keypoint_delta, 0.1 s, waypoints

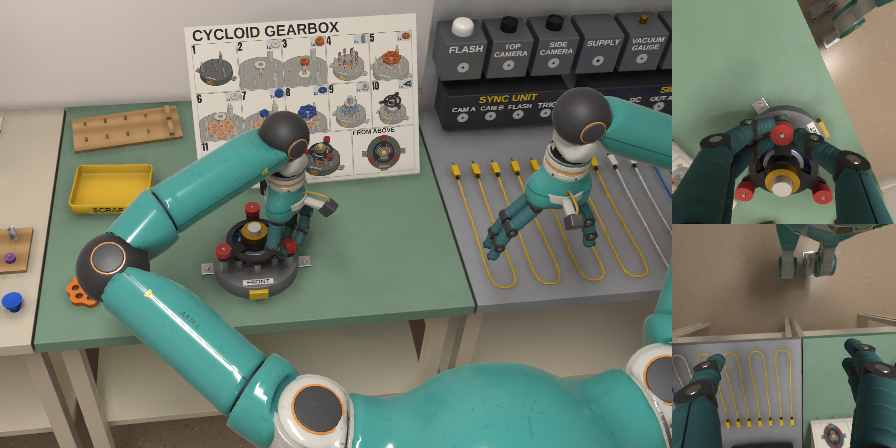R 332 875 815, 0 100 0, -99 0 -13, 126, tips 0 -75 146, 12 74 147, -12 74 147. L -42 993 908, 1 100 4, -43 4 -90, 19, tips 0 18 146, 12 -17 147, -12 -18 147. Base. Camera 1081, 3 72 69, 100 -4 0

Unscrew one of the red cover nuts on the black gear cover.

L504500500517499515472500485t500472486i500520491m500521491 B500500500
